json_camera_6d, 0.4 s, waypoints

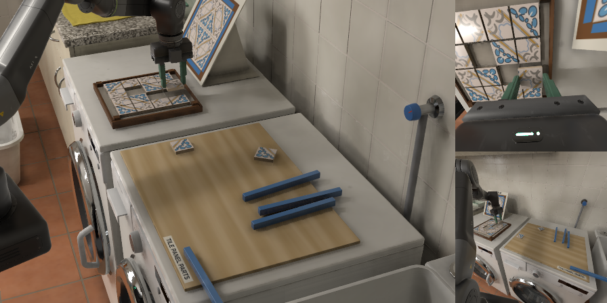R -157 -204 1940, 1 85 53, 93 -20 30, 48. Base. Camera 928, -1 -84 -54
{"arm": {"position": [-0.157, -0.204, 1.940], "rotation": [-0.361, -0.494, 0.791, 0.933, -0.201, 0.300], "gripper": 0.048}, "base": [0.000, 0.000, 0.000]}

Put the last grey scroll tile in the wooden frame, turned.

{"arm": {"position": [-0.157, -0.187, 1.951], "rotation": [-0.361, -0.494, 0.791, 0.933, -0.200, 0.300], "gripper": 0.038}, "base": [0.000, 0.000, 0.000]}
